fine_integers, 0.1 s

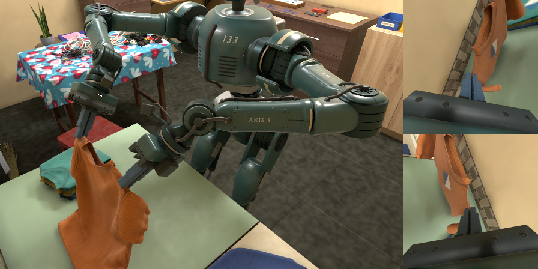R 583 -7 286, 67 36 -65, 73 -15 67, 3. L 582 216 288, 67 -35 -65, -73 -15 -67, 3. Base. Camera 747 640 738, -53 -59 -61, -75 67 -1
58298,-714,28562,18732,18729,11726,258,58202,21647,28817,-18789,18686,-11634,267,0,0,0

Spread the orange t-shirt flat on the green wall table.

54730,-685,25588,18957,19028,11384,553,54701,21688,25805,-19056,19011,-11277,516,-19,-1,1
